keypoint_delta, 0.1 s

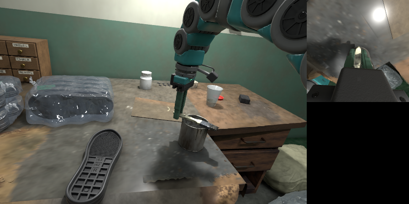R 114 271 525, 0 100 0, 55 0 83, 15. Camera 368, 4 41 91, 99 -11 0

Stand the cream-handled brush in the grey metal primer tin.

R501498499505500515489500491
